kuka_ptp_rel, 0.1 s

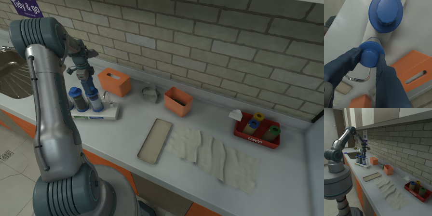R joints -47 47 82 0 51 103, 469 475 211, 0 1 -100, 83 56 0, 40. Torso joints 391. Base. Camera 49 -263 901, 56 33 -76, 53 -85 1

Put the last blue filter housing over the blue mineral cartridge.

PTP_REL {A1 0.28, A2 -0.19, A3 0.39, A4 0.54, A5 -0.26, A6 5.53}
GRIP(30.9)
